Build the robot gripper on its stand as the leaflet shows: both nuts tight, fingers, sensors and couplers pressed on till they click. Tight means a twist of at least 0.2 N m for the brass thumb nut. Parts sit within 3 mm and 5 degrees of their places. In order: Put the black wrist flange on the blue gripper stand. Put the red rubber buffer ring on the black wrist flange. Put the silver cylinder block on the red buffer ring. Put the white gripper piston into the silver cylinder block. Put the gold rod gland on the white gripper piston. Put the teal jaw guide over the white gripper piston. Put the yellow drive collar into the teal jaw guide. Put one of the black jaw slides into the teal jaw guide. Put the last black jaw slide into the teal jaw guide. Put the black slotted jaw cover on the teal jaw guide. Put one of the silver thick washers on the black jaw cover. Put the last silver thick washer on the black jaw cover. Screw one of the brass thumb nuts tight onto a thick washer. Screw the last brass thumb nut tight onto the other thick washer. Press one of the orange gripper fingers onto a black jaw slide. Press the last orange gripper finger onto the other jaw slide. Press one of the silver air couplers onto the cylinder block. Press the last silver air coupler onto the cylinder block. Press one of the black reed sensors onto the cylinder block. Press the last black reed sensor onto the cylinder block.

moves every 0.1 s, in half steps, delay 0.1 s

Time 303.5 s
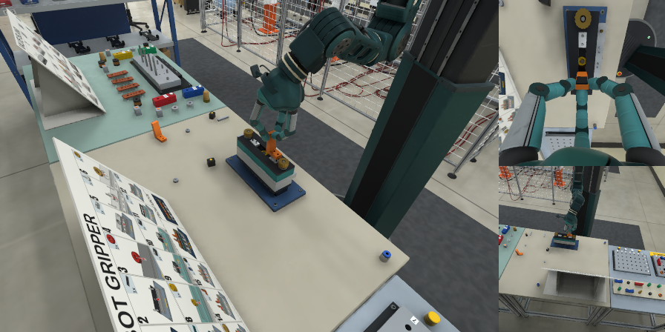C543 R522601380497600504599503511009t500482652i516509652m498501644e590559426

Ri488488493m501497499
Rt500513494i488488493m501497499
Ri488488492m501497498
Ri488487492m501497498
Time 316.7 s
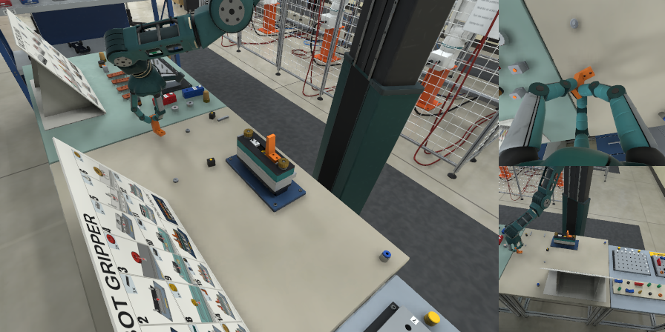C543 R437621428500600500480500402009t500482652i502501645m484509652e496543417

hold
hold
B499500500
B491500500
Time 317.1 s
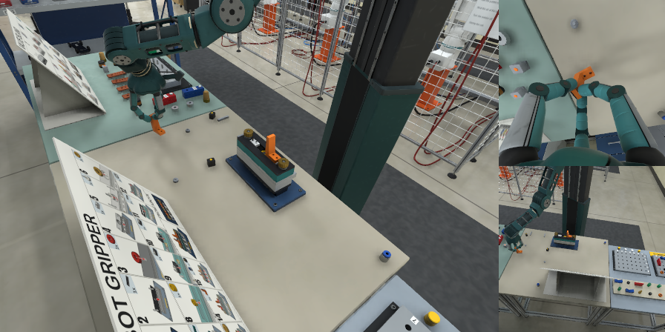C543 R437621428500600500480500402009t500482652i502501645m484509652e496543417

B476500500
R506496500500500500500 B461500500
B452500500
B449500500
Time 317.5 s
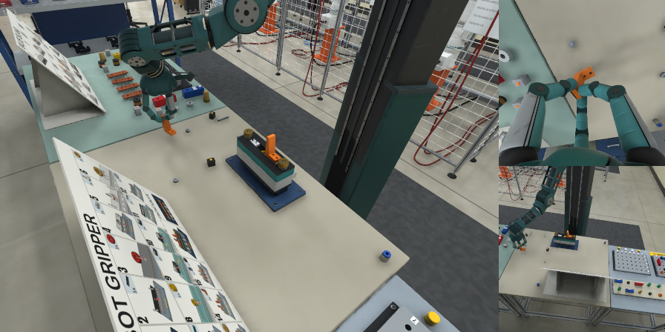C543 R451622430501600500480500402009t500482652i502501645m484509652e510543419

B453500500
B463500500
B478500500
hold
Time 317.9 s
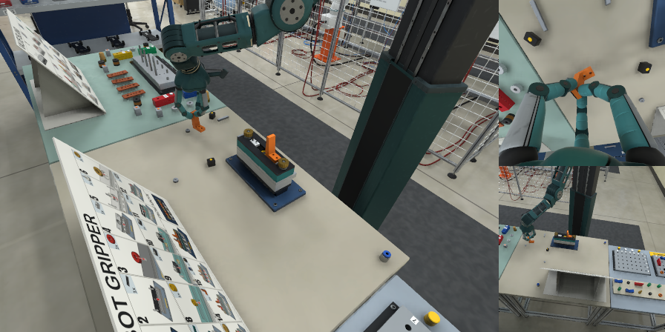C543 R469620432499600500480500402009t500482652i502501645m484509652e527543421

hold
hold
hold
hold
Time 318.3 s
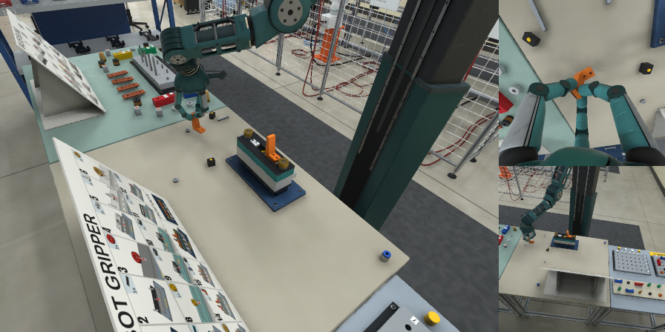C543 R467622432500600500480500402009t500482652i502501645m484509652e527543421

hold
hold
hold
hold
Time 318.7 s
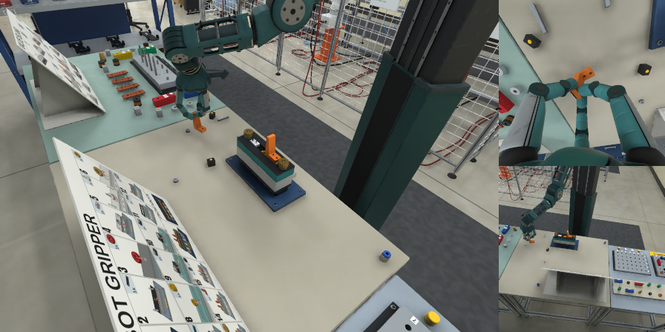C543 R468621432500600500480500402009t500482652i502501645m484509652e527543421

hold
R509484495500522500500
R512470487498546504500
R490464481495560513500
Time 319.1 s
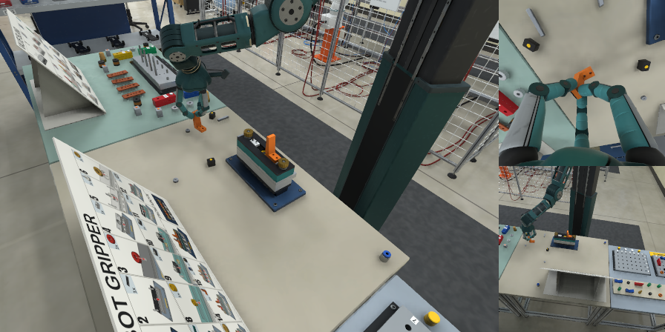C543 R469618431499600500464499407009t500482652i502501645m484509652e526543421

R465464479491564522500
R439462480486560533500
R426464481483554543500
R430464482481552542500
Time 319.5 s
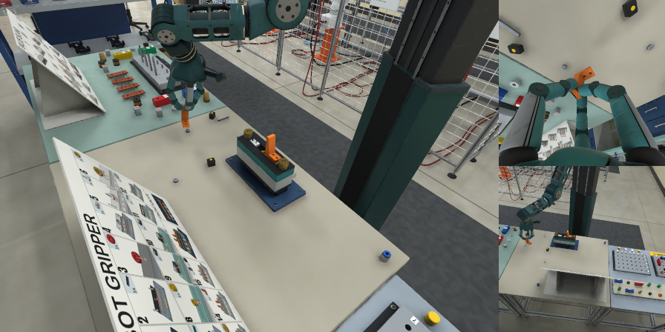C543 R456610426474596496429478433009t500482652i502501645m484509652e525541422

R444466484477552536500
R463466485474558526500
R483470484472564517500
R497472481468568509500
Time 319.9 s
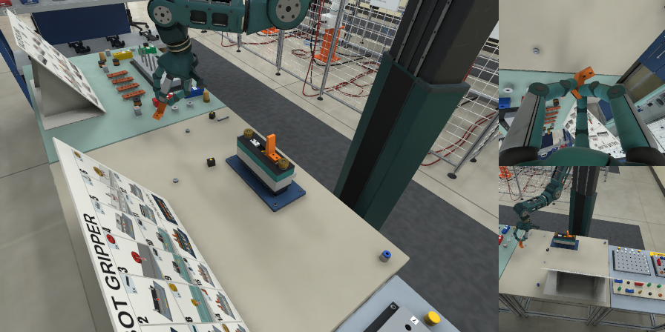C543 R447602422452588496415453475009t500482652i502501645m484509652e526542423

R505476478465568505500
R511476474464566503500
R516478470464564498500
R524478467462564493500
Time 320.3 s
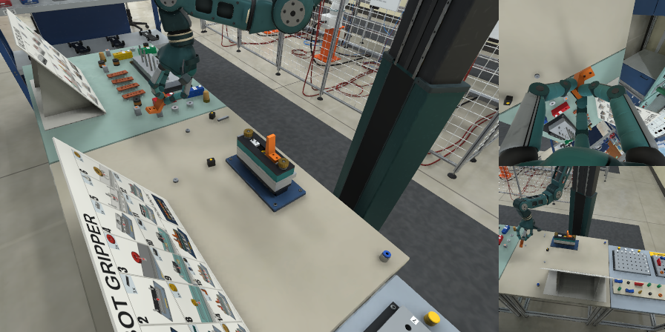C543 R449597416450586499418452532009t500482652i502501645m484509652e530545425

R531480465461564489500m515490491
R540480465461562484500m515490491
R547482463462562482500m515490492
R560486464466556478500m515490492
